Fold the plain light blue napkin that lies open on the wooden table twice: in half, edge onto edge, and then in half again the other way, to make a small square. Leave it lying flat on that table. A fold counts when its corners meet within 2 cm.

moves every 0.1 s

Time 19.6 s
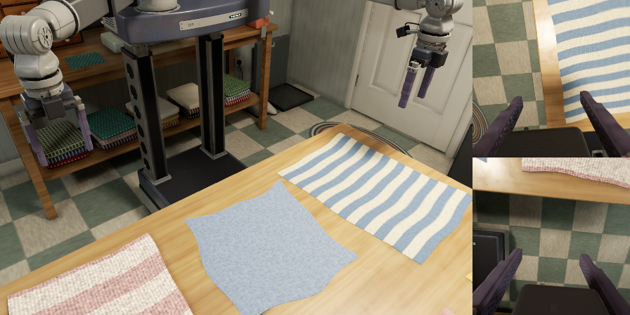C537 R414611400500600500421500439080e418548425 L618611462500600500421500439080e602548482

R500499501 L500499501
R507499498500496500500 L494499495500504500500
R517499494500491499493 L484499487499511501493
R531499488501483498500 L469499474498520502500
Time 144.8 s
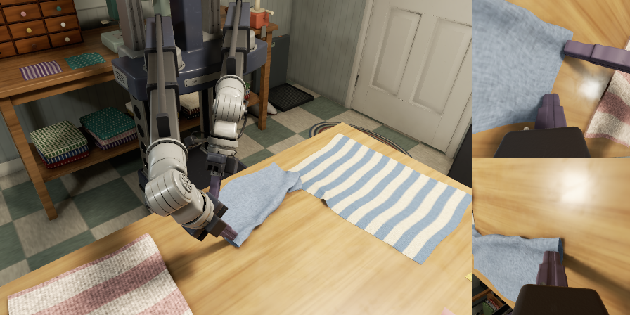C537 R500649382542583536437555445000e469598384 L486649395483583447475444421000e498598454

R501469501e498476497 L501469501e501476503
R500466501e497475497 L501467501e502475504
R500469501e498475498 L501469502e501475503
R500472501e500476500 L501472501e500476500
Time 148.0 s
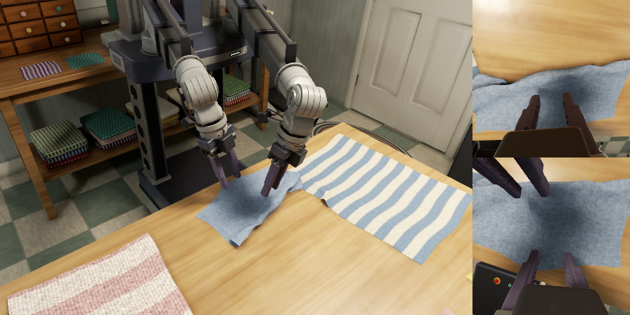C537 R497642416528596501434520427029e475582443 L521643410475597500440484422027e532582433

R476490477518500489474 L487492518482491507476
R479487477519501491500 L480489521481491506500
R483485477519501492485 L474487522480491505487
R489485479518500494500 L467485523480492503500
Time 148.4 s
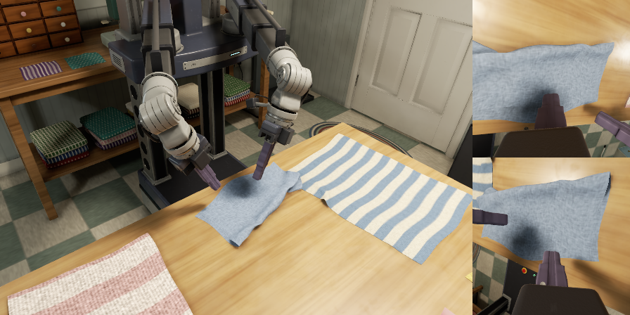C537 R489638407540589524438545436000e462582420 L513639418469591472452459422000e529582458

R493485482517500496500 L463484522481492502500
R497488486513500498500 L466485518485494500500
R500491491509500500500 L475488513489495500500
R502495496 L487493507494498500500
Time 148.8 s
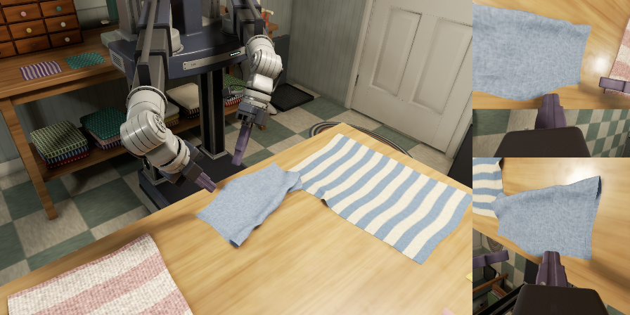C537 R488634402542583537439556444000e459582404 L501635425472584454457446428000e517582478

R501497499502500500500
hold
R500499501
L500499501
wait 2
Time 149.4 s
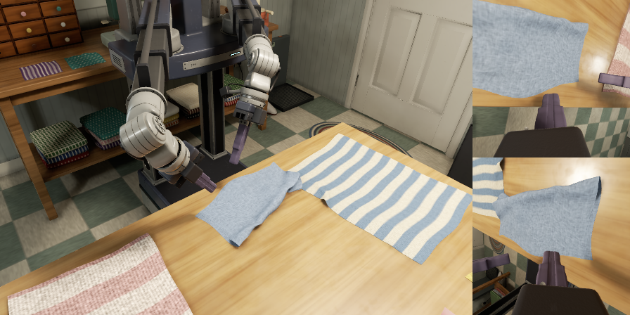C537 R488633401542582539439557445000e459582402 L500634425472583452458444428000e516582480

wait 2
R501501501 L500501501
R501508501e501509500 L500507501e499509501
R501516501e501517500 L500516501e499517501
R500524501e501522501 L500524501e499522499
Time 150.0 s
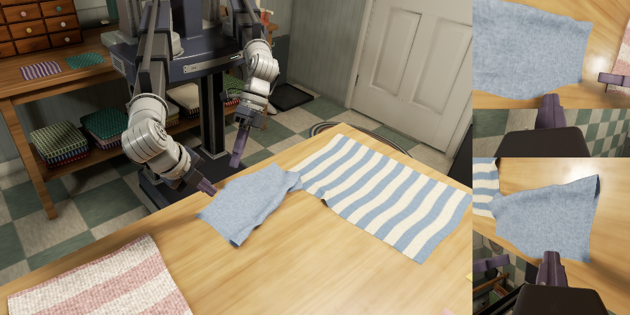C537 R488638401542582539439557445000e459585402 L500638425472583452458444429000e516585480

R500528501e502525502 L500528501e498525497
R500529501e503525502 L501529501e498525497
R501527501e502524501 L501527501e499524499
R501522500e499524498 L501522501e501524502
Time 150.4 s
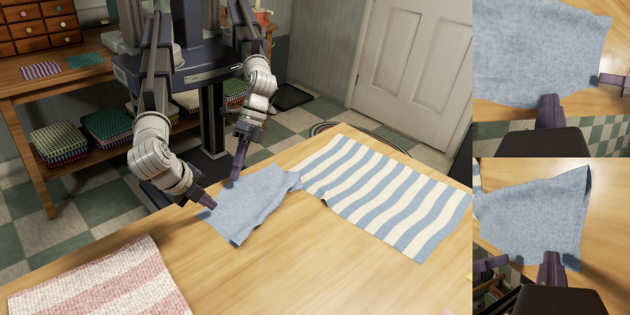C537 R488647402541583538438556444000e459595403 L500648425472584453457446428000e515595480

R501513500e498516497 L500513501e501516503
hold
hold
hold
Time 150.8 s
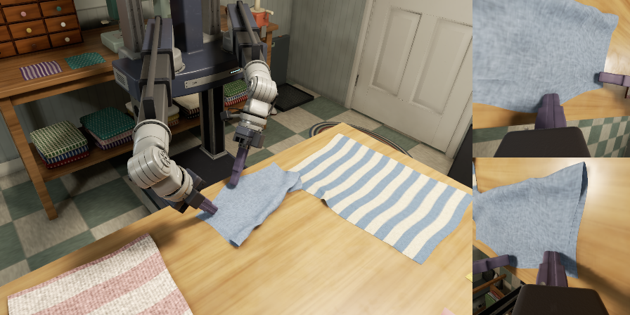C537 R488651401542582539439557445000e459599402 L500651425472583452458444429000e515599480

hold
R500501501499500501500 L501501500501500499500
R500503501498500503500 L501502500502500499500
R500502501498500502500 L501501500502500499500
L500500501
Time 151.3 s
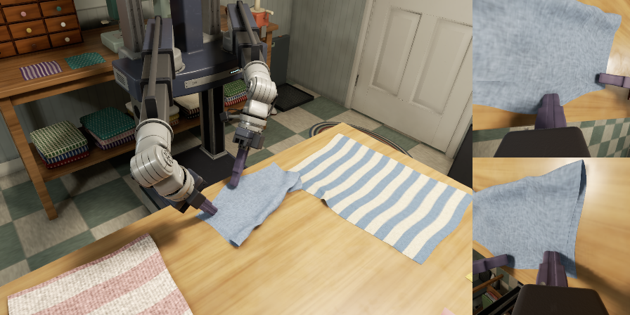C537 R488652401540584537438555444000e460599403 L500652425472584454457446428000e515599479

hold
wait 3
R501500501
hold
hold
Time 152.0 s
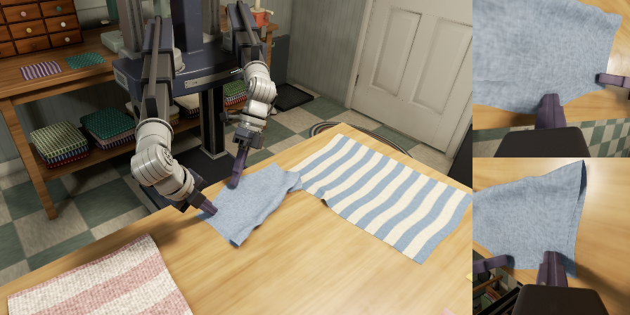C537 R488652402540584537438555444000e460599404 L500652425473584454457446428000e515599479

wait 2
R500499499500500500500
R498499498
R497499496
R496499495
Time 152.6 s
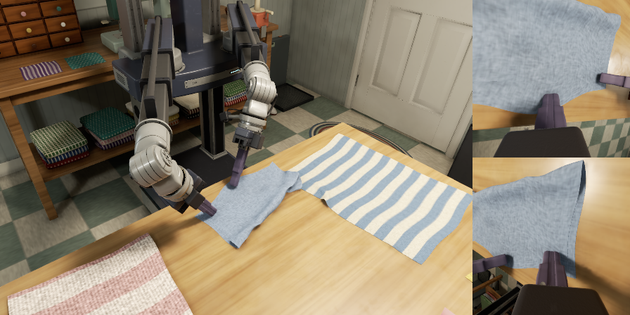C537 R488652401540584537438555444000e459599403 L500652425473584454457446428000e515599479

R497499495
R498499497
hold
hold
